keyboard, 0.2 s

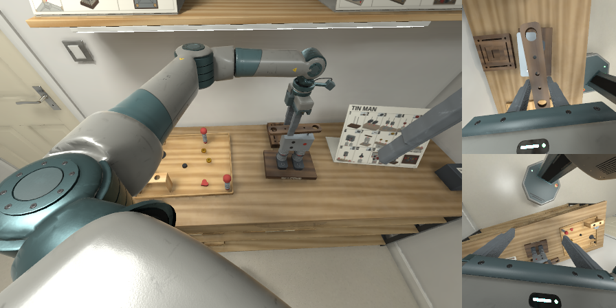R 296 222 144, -18 98 8, -92 -19 35, 128. L 235 511 547, -1 100 -1, 9 -1 -100, 43. Base. Head 36 51. Camera 1582, 0 78 63, 100 0 0

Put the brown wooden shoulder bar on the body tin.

R> d1 L> d11 f7 s1 e3 x9
